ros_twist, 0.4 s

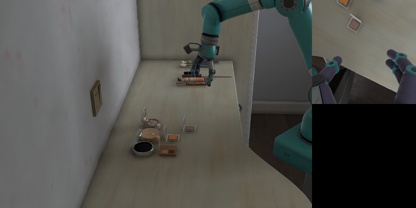R 220 -383 173, 20 -3 -98, -23 -97 -1, 75, tips 0 -45 122, 10 44 123, -10 44 123. Camera 1127 541 750, -53 -71 -46, -78 62 -4

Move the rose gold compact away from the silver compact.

twist: {linear: {x: 0.119, y: 0.014, z: -0.018}, angular: {x: -0.50, y: -0.04, z: 1.94}}
gripper: {position: 0.076}
thumb: {thumb_x: 0.000, thumb_y: 0.000, thumb_z: 0.000}
index: {index_x: 0.000, index_y: 0.000, index_z: 0.000}
middle: {middle_x: 0.000, middle_y: 0.000, middle_z: 0.000}
